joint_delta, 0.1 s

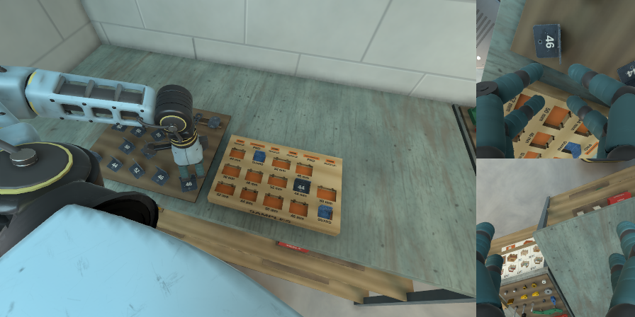R joints 104 91 -75 123 106 -114 -54, 332 -370 323, 0 0 -100, 0 100 0, 112, tips 19 -66 131, 19 66 131, -19 66 131, -19 -66 131. L joints 70 96 -92 141 -110 74 95, 296 322 90, 5 3 -100, 69 72 6, 22, tips 19 19 130, 19 -19 131, -19 -19 131, -19 20 131. Torso joints 714. Base. Head 36 56. Camera 109 42 602, 45 33 -83, 59 -81 0

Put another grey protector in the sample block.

R500499500499499500500500t500500500i500500500r500500500 L473553477498473456483501t500501500i500499500m500499500r500500500 B500500500
